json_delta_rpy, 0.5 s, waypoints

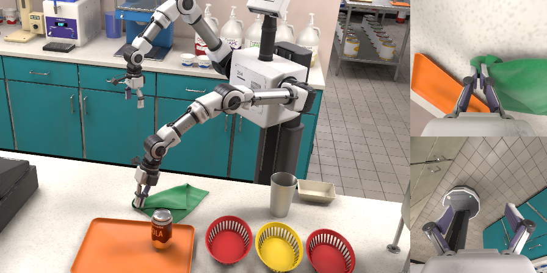R 548 -281 1050, 0 0 -100, 0 -100 0, 96. L 799 200 909, 31 1 -95, -95 5 -31, 3. Camera 1460 1384 1904, -55 -69 -47, -80 60 6

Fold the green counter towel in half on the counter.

{"right": {"position": {"x": 0.1, "y": -0.2, "z": -0.2}}, "left": {"position": {"x": 3.0, "y": -0.2, "z": -7.0}, "rotation": {"roll": -0.5, "pitch": -1.7, "yaw": -0.3}, "grip": 0.00}}
